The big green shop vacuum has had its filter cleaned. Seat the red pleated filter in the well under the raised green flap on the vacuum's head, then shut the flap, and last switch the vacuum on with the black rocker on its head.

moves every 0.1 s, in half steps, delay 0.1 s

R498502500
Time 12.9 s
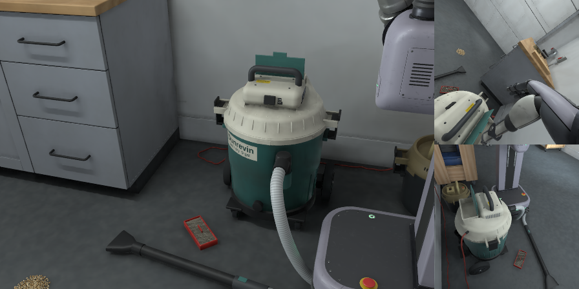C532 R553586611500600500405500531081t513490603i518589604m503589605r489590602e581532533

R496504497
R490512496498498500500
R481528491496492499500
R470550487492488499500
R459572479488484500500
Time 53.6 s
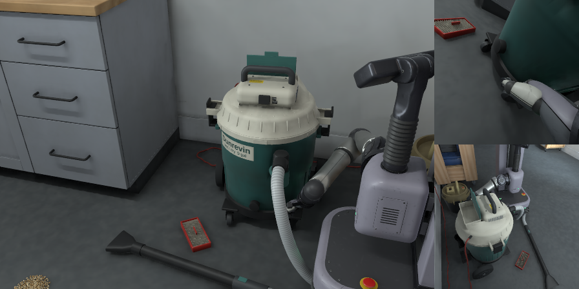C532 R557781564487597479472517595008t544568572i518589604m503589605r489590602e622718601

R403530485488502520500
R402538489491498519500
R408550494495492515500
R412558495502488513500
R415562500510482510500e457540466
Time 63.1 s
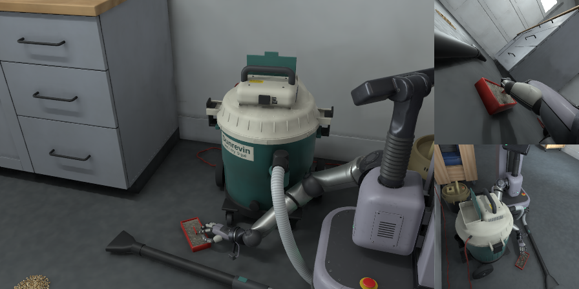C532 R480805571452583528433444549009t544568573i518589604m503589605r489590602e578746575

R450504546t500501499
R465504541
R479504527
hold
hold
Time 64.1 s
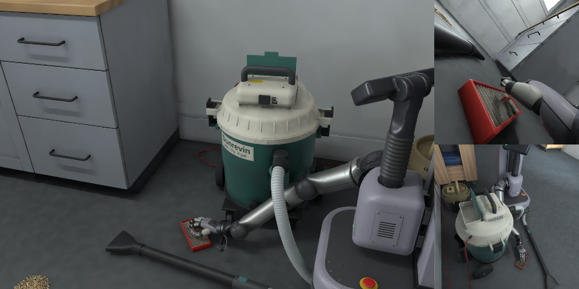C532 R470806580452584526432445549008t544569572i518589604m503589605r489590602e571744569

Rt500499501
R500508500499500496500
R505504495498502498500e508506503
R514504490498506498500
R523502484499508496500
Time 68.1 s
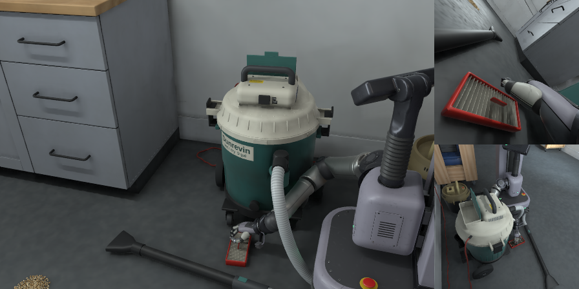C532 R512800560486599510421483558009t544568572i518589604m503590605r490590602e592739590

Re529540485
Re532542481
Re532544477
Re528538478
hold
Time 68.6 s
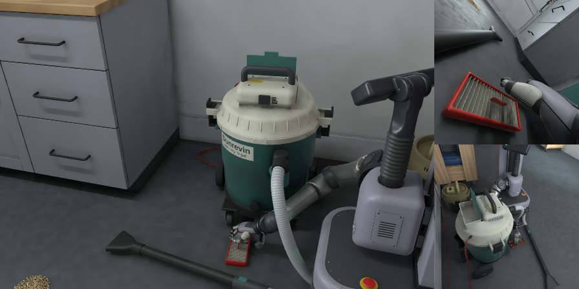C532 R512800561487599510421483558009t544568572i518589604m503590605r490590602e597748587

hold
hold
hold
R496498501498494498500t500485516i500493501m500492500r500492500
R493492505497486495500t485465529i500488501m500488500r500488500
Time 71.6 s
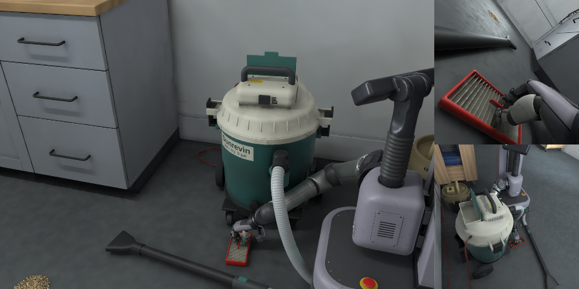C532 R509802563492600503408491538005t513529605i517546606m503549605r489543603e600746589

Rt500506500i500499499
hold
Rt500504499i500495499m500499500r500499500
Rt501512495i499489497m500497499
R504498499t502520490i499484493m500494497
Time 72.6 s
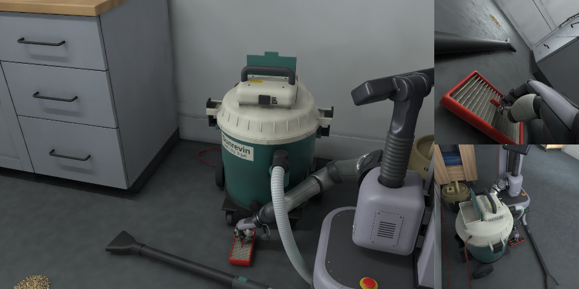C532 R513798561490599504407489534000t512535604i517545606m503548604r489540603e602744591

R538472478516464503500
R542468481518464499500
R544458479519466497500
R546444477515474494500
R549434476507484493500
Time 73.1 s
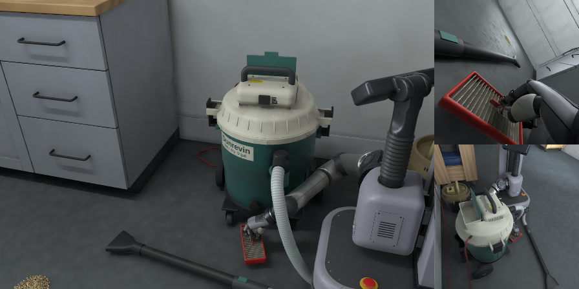C532 R522789556487598515401486507000t512534604i518544606m504548605r489540602e608739596

R551434474501496492500e517472517
R549444474495504493500e516482511
R543460473493510495500
R532478479493510495500
R516490487
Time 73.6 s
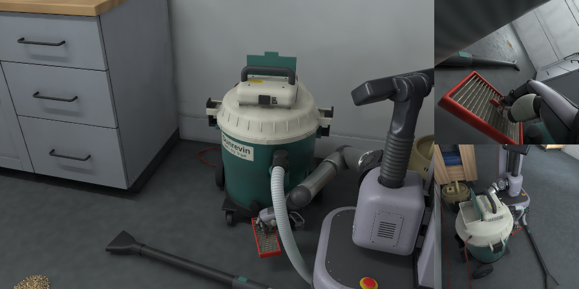C532 R533777550491599513401490506000t512534604i518544606m504548605r489540602e611733599

hold
hold
Rt504521490i498482492
hold
hold
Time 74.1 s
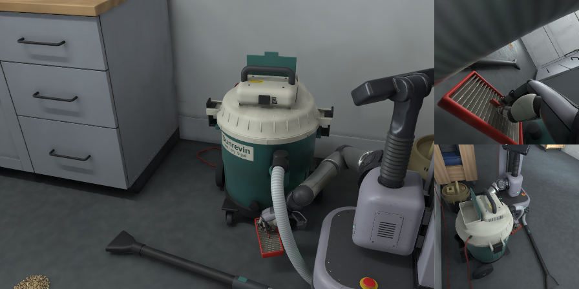C532 R535776549492599512401491508000t512534604i518544606m504548605r489540602e611733599

hold
hold
hold
hold
hold
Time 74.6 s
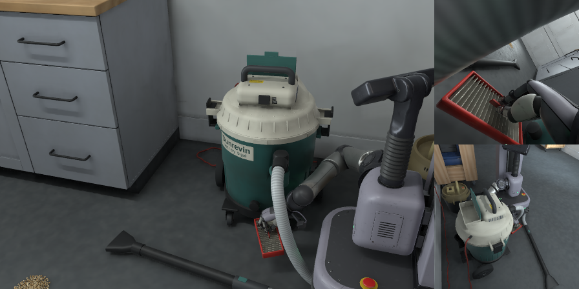C532 R535776549492599512401491508000t512534604i518544606m504548605r489540602e611733599

Re506492499
Re507486497
R498504500e507480497
Rt505521490m500494497e507478497
Re507476497
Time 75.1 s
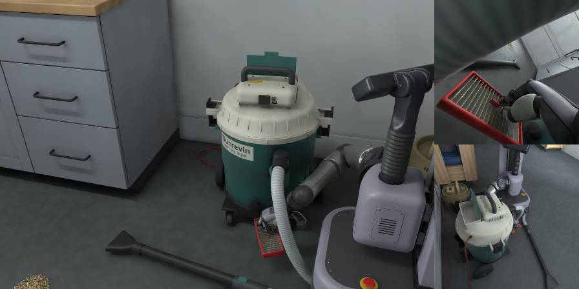C532 R534776549492599512401491508000t512534604i518544606m504548605r489540602e612732599

Re507472495
Re507470495
Re507468493
Re507466493
Re506464491
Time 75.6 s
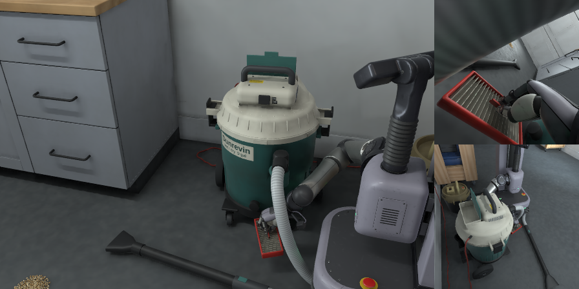C532 R534776549492599512401491508000t513534604i518544606m504547605r489540602e612726597

Re506464491
Re506464491
R500502498e504466490
Re504466490
Re504466490
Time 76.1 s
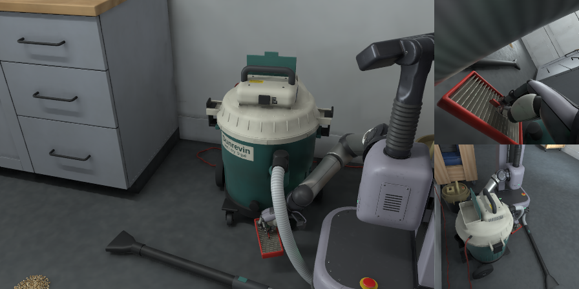C532 R534776549492599512401491508000t513534604i518544606m504547605r489540602e613718595

Re504468490
Re504470490
Re503474492
R500500500e503478494
Re503482496
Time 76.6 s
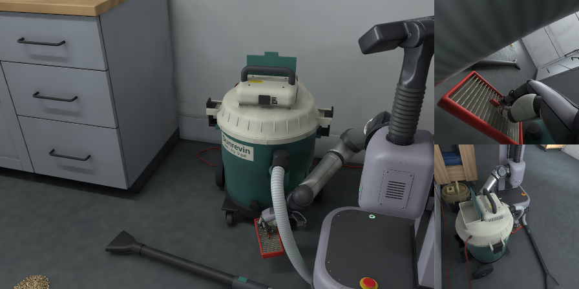C532 R535776549492599512401491508000t513534604i518544606m504547605r489540602e613712592

hold
Re502490498
hold
hold
Rt506521490i497481491
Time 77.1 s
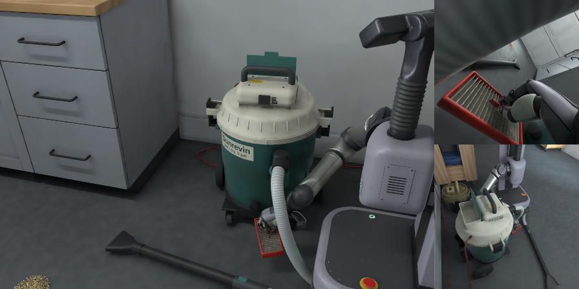C532 R535776549492599512401491508000t513534604i518544606m504547605r489540602e613709591

hold
hold
R515492505498508500500
R531482511494516497500
R550474517493524495500
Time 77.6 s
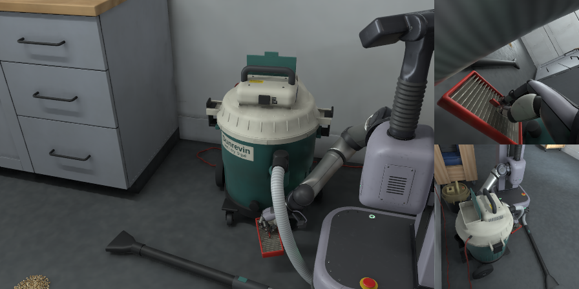C532 R536775550492599512401491510000t514534604i519544606m504547605r489540602e613709592

R561470521493528493500
R572472520495528493500
R578476519497528493500
R580482516499526492500e546470514
R579488513501522492500
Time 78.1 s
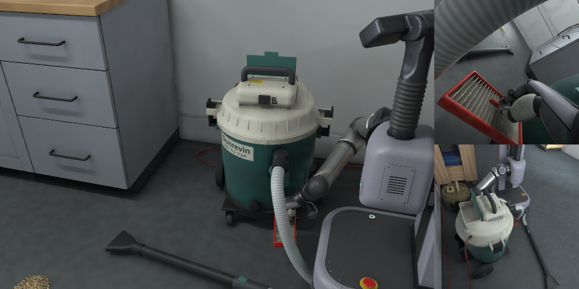C532 R551769554499600508405496531000t514534604i519544606m504547605r489540602e621702596

R569494512501518492500
R555496509503514494500
R535498506
R516500503500504498500
hold
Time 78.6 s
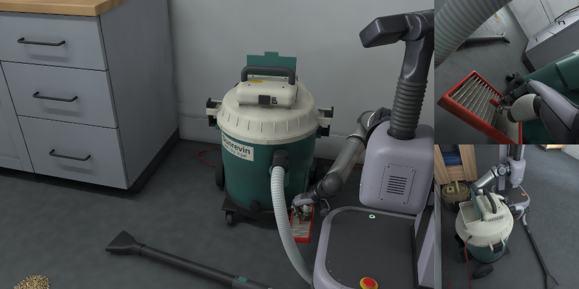C532 R565767556504600509409500542000t514534604i519544606m504547605r489540602e628697598

hold
hold
R498498498
R500490498e504490501
R500480498e504476499
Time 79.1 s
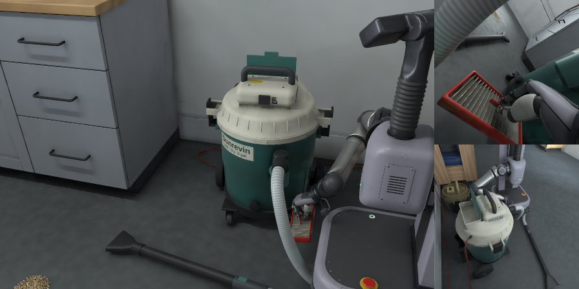C532 R565767556504600509409500542000t514534604i519544606m504547605r489540602e628697598

R500466500e504462501
R498454500e502452502
R498446500e501448504
R498448500e502448502
R498454500e502450500
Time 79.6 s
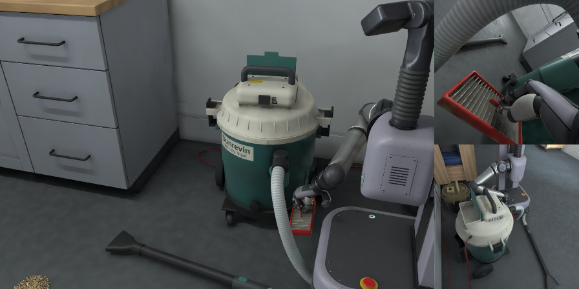C532 R565757556504600509409500542000t514534604i519544606m504547605r489540602e629689599

R500456500e502448500
R500454500e502448500
R500452500e502446502
R498454500e502448500
R498452500e502446500
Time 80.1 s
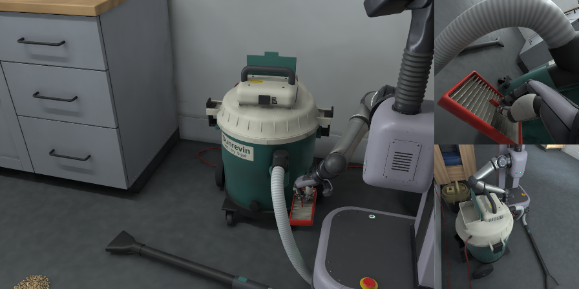C532 R565746556504600509409500542000t514534604i519544606m504547605r489540602e629679599

R498452500e502446500
R500450500e504446503
R500456500e504450501
R500456500e502450500
R498456498e502450500
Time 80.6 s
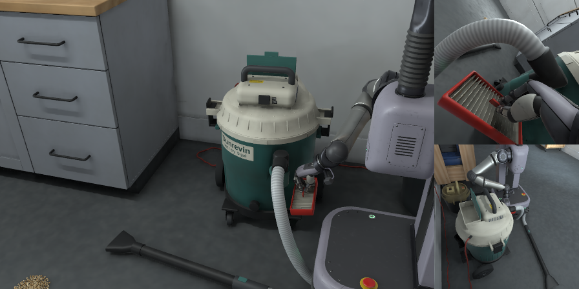C532 R565735556504600509409500542000t514534604i519544606m504547605r489540602e629667599

R498452498e502448502
R498454500e502448500
R498454500e504446503
R498456500e504446501
R498456500e502446500
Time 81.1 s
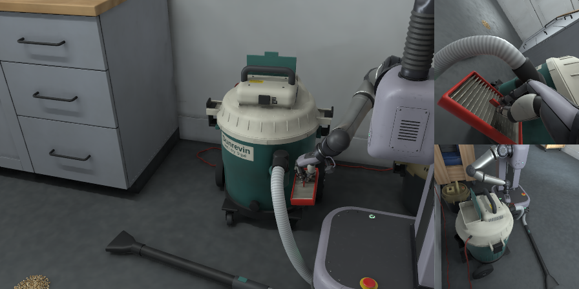C532 R565724556504600509409500542000t514534604i519544606m504547605r489540602e629657599

R500460500e502450498
R498470500t505520491i497480490e502458498
R498484498
R498494498
hold
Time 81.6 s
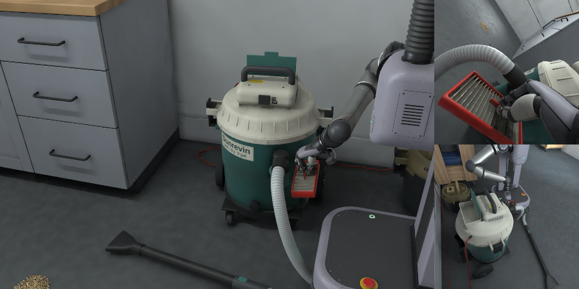C532 R565717556504600509409500542000t513534604i518543606m504547605r489540602e628648598

hold
hold
R503500494497498493500
R508500487494496487500
R510498477487496480500
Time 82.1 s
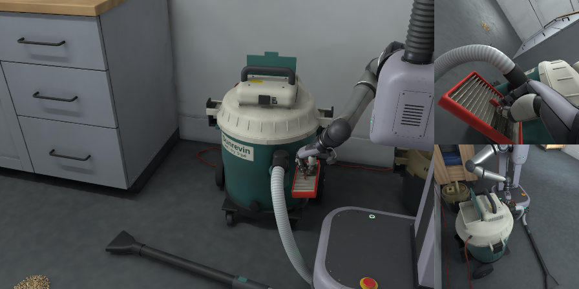C532 R565717556506600508409502542000t513533604i518543606m504547605r489540602e628648598

R506494466484496477500
R492482454478496472500
R477466445474496471500
R457442440476496474500e447522491
R445422442479496480500e435524487
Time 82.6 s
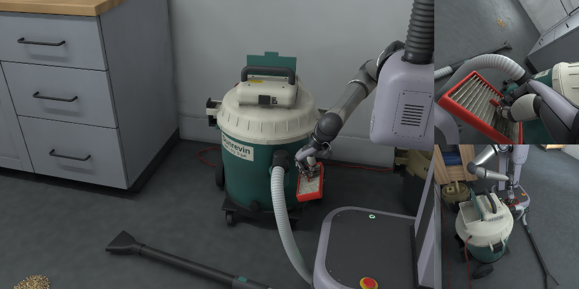C532 R565713546525597493411526537000t513533604i518543606m504547605r489540602e623649598

R435406454488496488500e429520486
R430402472e425508487
R418410494502498500500
R408424515505498505500e429474500
R399440535509500508500
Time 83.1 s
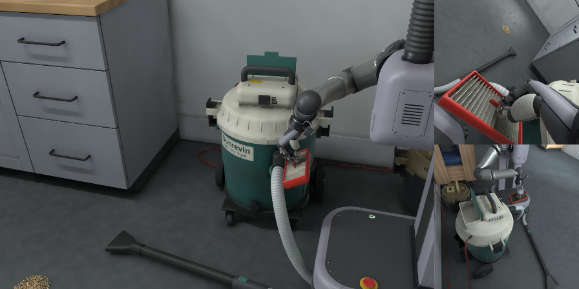C532 R549692539531594488412534533000t514533604i518543606m504547604r489540602e606653594

R396450549513502508500t504522490m500496498
R400452560515504507500
R409450568515508507500e462452510
R420442576517512509500e473450514
R431434582517514509500
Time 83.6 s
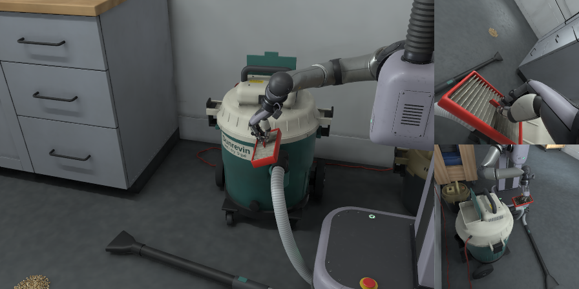C532 R528680552526596496411526539000t513533604i518543606m503547605r489540602e593646594

R443426584517516509500e489444516
R455422586514520511500
R465418585512522510500
R473416587512524512500e511442520
R479414588512524512500
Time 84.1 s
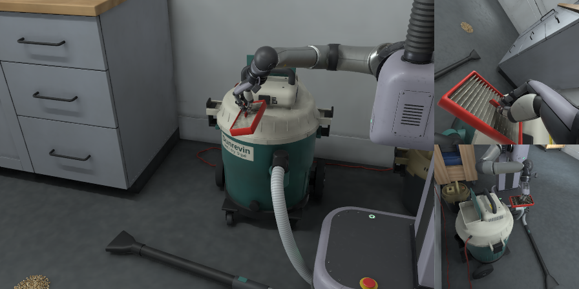C532 R516663571519598504417514554000t513533604i518543606m503547605r489540602e589634597

R483414590512524512500
R488416591512526512500
R492418594512526512500
R496422597510528514500
R499426601510530514500e522458512
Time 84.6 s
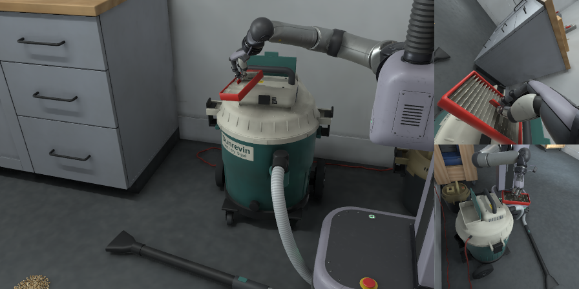C532 R514643593511599510428501570000t513533604i518543606m503547605r489540602e591623600

R502436606510532514500e523466510
R505446610508534514500
R511460615506536513500
R516470620506538513500
R522480621506538513500
